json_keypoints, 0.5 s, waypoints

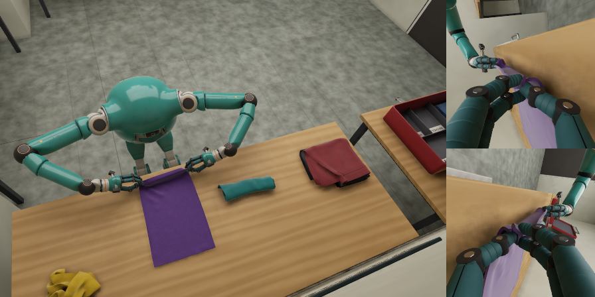R 421 -121 851, 1 93 -38, -21 37 90, 0, tips 0 -14 146, 12 5 146, -12 3 148. L 429 126 851, -5 -93 -37, 24 35 -90, 0, tips 0 7 144, 12 -5 147, -12 1 144. Base. Camera 1116 -74 2130, -48 27 -83, 37 92 8
{"right": {"points": [419.3, -232.5, 896.5, 423.0, -125.2, 841.9, 418.7, -117.7, 860.2], "thumb": [0.0, -13.6, 145.8], "index": [11.5, 4.7, 146.5], "middle": [-11.5, 2.7, 147.5]}, "left": {"points": [434.7, 237.0, 895.6, 431.2, 129.4, 841.7, 426.4, 122.3, 859.8], "thumb": [0.0, 7.1, 144.4], "index": [11.5, -5.0, 146.6], "middle": [-11.5, 1.2, 144.1]}, "base": [0.0, 0.0, 0.000]}

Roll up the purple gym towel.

{"right": {"points": [420.1, -233.7, 891.7, 421.7, -124.3, 841.4, 424.7, -117.6, 860.0], "thumb": [0.0, 1.7, 138.7], "index": [11.5, -5.9, 141.3], "middle": [-11.5, -9.8, 141.2]}, "left": {"points": [436.4, 238.3, 891.9, 430.7, 129.0, 841.8, 433.1, 122.1, 860.4], "thumb": [0.0, -3.1, 139.0], "index": [11.5, 5.7, 141.2], "middle": [-11.5, 5.0, 142.1]}}
